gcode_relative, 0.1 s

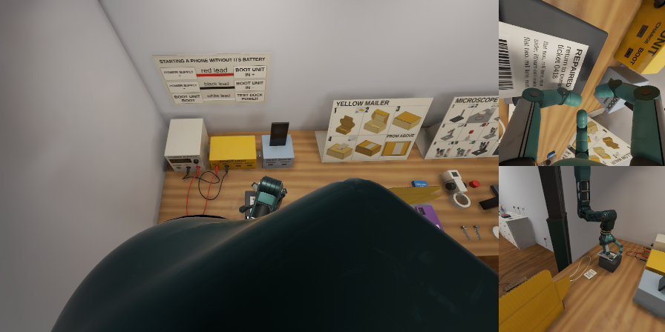R 250 -299 99, 33 -46 -82, 48 -67 57, 31, tips 0 -9 134, 27 16 140, -27 16 140. Base. Head -42 62. Camera 78 -43 900, 35 -31 -88, -67 -74 0

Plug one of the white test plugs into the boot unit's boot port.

G91 G1 X-19.2 Y-7.2 Z-2.0 A-0.3 B-0.1 C-4.1 S29.9
M100 (index) -4.0 -2.7 -0.1
M100 (middle) 4.0 -2.2 -0.1
